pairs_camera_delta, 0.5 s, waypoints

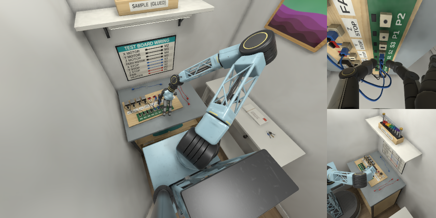R -28 -40 989, -48 64 60, 40 77 -49, 23, tips 0 -24 176, 30 125 157, 0 22 178, -30 124 157. Base. Camera 900, 0 -54 -84

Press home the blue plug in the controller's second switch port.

position x=-11 y=+15 z=+12 rotation rx=-0.6 ry=-1.1 rz=+1.3 grip=+1 thumb thumb_x=+0 thumb_y=+0 thumb_z=+0 index index_x=+0 index_y=+0 index_z=+0 middle middle_x=+0 middle_y=+0 middle_z=+0 ring ring_x=+0 ring_y=+0 ring_z=+0 | base forward=+0 left=+0 turn_left=+0.0
